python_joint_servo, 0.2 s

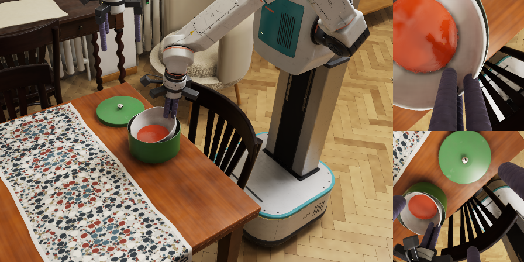R joints 145 -3 11 67 24 -93 39, 696 -146 304, 0 0 -100, 0 -100 0, 116. L joints 140 -1 20 94 9 -52 3, 624 46 106, 1 -17 -99, -49 -86 14, 11. Torso joints 630. Camera 1237 976 937, -48 -61 -63, -81 59 4
right.servo_j([2.530, -0.047, 0.184, 1.177, 0.411, -1.615, 0.675])
right.gripper.move(0.116)
left.servo_j([2.440, -0.015, 0.357, 1.632, 0.157, -0.903, 0.061])
left.gripper.move(0.011)
torso.move(0.630)

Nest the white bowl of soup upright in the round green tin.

right.servo_j([2.532, -0.046, 0.184, 1.179, 0.411, -1.615, 0.675])
left.servo_j([2.436, -0.019, 0.354, 1.644, 0.147, -0.871, 0.051])
left.gripper.move(0.000)
